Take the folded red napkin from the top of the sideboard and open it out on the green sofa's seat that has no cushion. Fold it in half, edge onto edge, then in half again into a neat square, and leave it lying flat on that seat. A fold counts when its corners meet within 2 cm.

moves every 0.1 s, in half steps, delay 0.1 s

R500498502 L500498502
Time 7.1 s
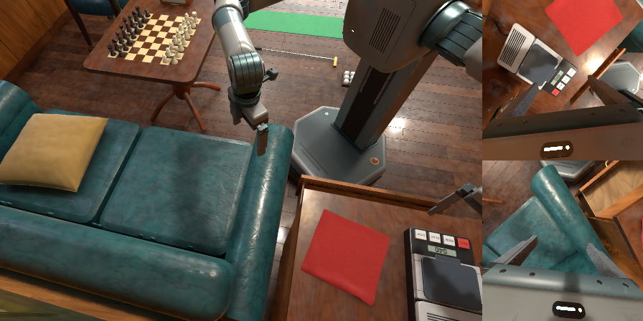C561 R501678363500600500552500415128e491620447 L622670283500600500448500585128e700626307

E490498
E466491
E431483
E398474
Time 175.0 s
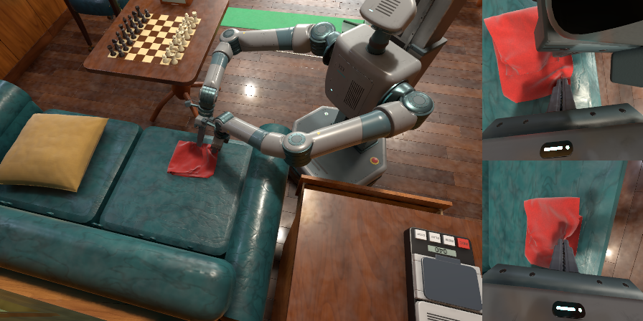C561 R438783425472588461521546586002e483718533 L456791421470595507524500597002e543705368

L503502500500500500512
hold
L501502498
hold
L501502498500500500510
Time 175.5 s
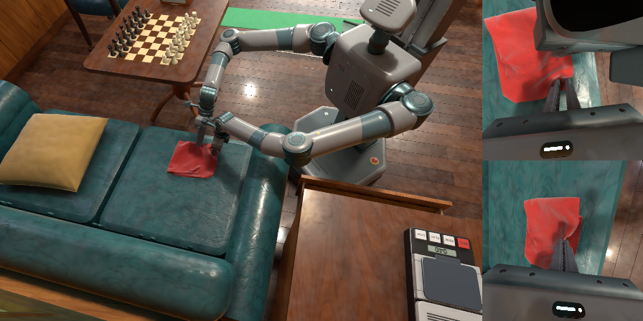C561 R438784425472588461521546586002e483718533 L456791421470595507524500597013e543705368

hold
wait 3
L503494500
L504484498
L506468499
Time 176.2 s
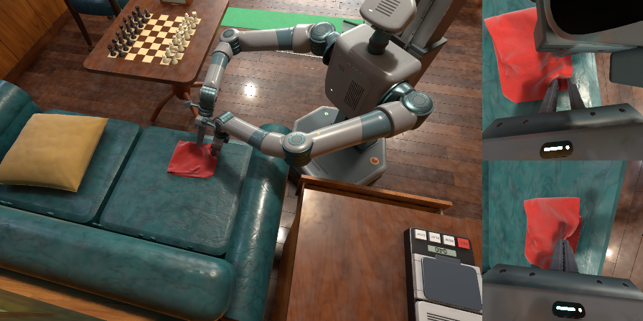C561 R438784425472588461521546586002e483718533 L456790421470595507524500597023e543705368

L508454499
L508454499
L507460498
hold
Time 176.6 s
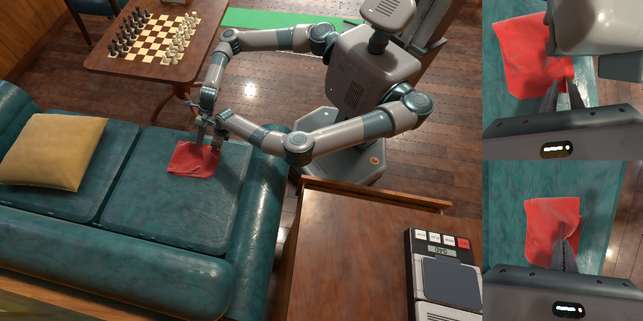C561 R438783425472588461521546586002e483718533 L457784421470595507523500597023e544701366

L503486500
hold
hold
hold
R501502498508500496500
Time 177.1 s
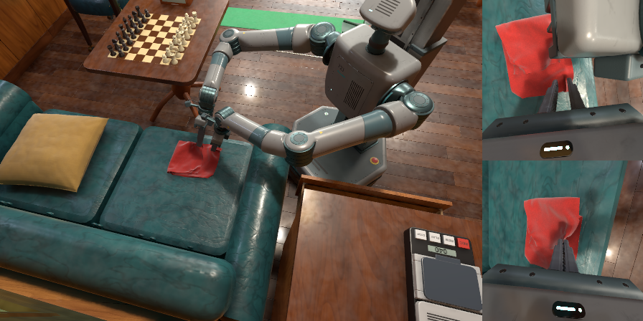C561 R438784425472588461521546586002e483718533 L457782421470595507524500597023e544700366

R503506500516500493500
R503512497526498488500
R504516498535498482500
R504518498542498480500
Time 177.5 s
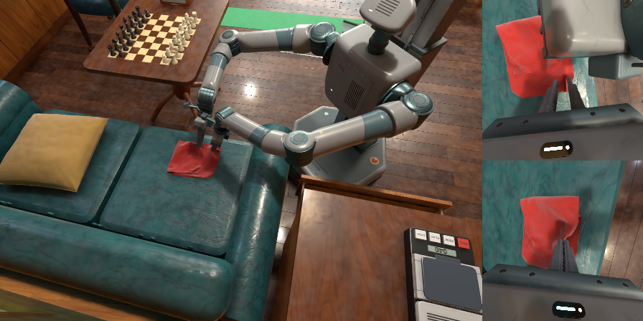C561 R438785425476592468523537590002e481717525 L457782421470595507524500597023e544700366

R507518498546498478510
R506516499545498480506
R506512499541498482508
R504508501530498486500
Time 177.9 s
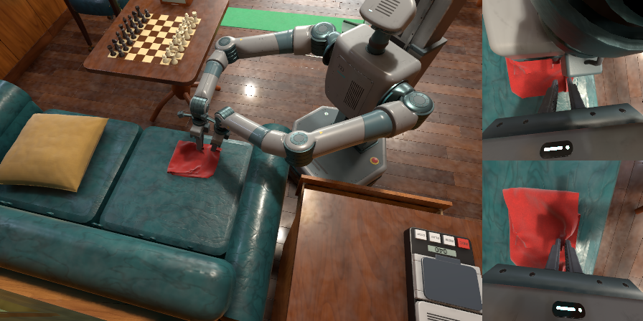C561 R439789425488599491524512596006e478715508 L457782421470595507524500597023e544700366

R504502501
R502490501510500498500 L504500501
R502474501 L507502501500500500497
R495460503 L511506499
